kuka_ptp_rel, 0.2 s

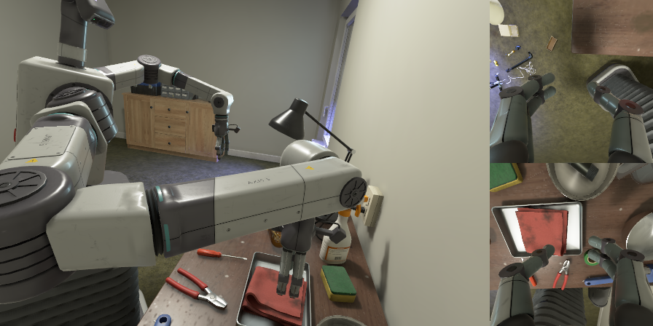R joints 119 109 -105 100 -95 94 -53, 372 -612 917, 1 0 -100, -71 -71 -1, 51, tips 0 -34 146, 12 33 147, -12 33 147. L joints 118 29 -118 82 -71 69 -89, 607 98 913, 5 -5 -100, -72 -70 0, 48, tips 0 33 145, 12 -33 147, -12 -32 147. Torso joints 204. Camera 49 -885 1297, 54 77 -35, 83 -54 9

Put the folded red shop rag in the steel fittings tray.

R: PTP_REL {A1 0.07, A2 0.44, A3 1.74, A4 -0.59, A5 0.05, A6 1.71, A7 -1.18}
R: GRIP(50.6)
